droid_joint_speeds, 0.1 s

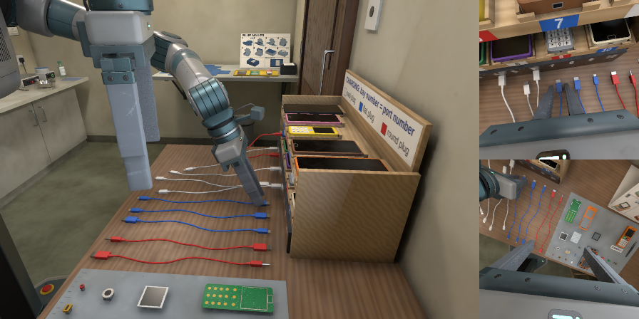R joints -37 124 32 126 -73 67 -127, 465 -355 253, 0 0 -100, 0 -100 0, 128. L joints 72 -1 -95 77 50 -72 70, 672 -153 24, 40 -11 -91, -26 -96 1, 27. Torso joints 756. Camera 524 -717 416, 16 88 -45, 98 -18 0

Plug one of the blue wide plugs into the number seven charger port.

[0.00, 0.00, 0.00, 0.00, 0.00, 0.00, 0.00, 0.00, -0.02, 0.00, 0.00, -0.03, -0.02, 0.02, -0.01, 0.79, 0.000]
